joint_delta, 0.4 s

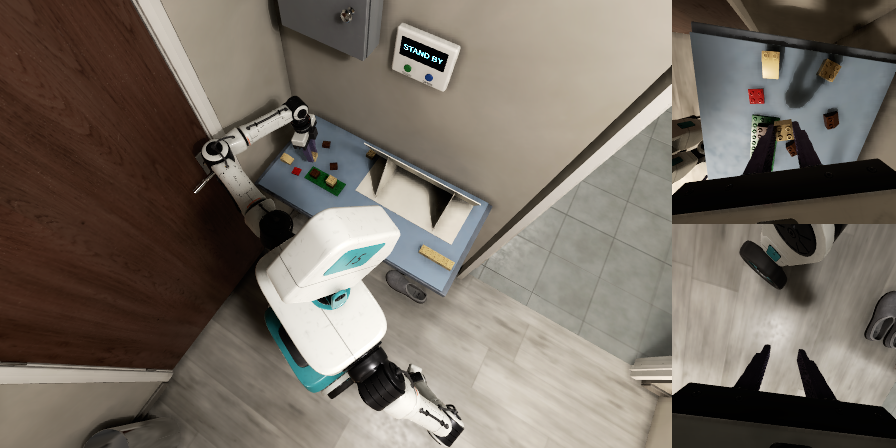R joints 25 43 -106 68 -146 24 -49, 190 -340 440, 0 0 -100, 87 50 0, 50. L joints 76 97 -77 96 97 -84 -53, 350 550 943, 7 -9 -99, 79 62 0, 31. Torso joints 375. Base. Camera -14 -182 2128, 21 34 -92, 82 -57 -2

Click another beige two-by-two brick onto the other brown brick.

R500501500502499501500500 L523524465581506505416469 B500500500
